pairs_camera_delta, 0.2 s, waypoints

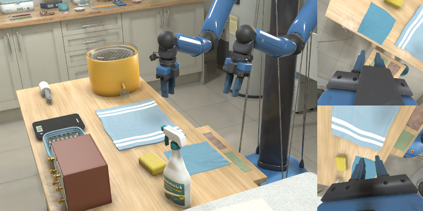R 38 -53 1752, 2 90 44, 61 -36 71, 31. L 276 -52 1635, -20 94 27, -66 -33 68, 31. Camera 910, -5 -90 -42

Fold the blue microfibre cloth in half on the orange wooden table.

R: position x=+0 y=-5 z=-34 rotation rx=-0.9 ry=-14.7 rz=-6.4 grip=-5 | L: position x=-38 y=-13 z=+8 rotation rx=-2.2 ry=+3.8 rz=+5.0 grip=-5
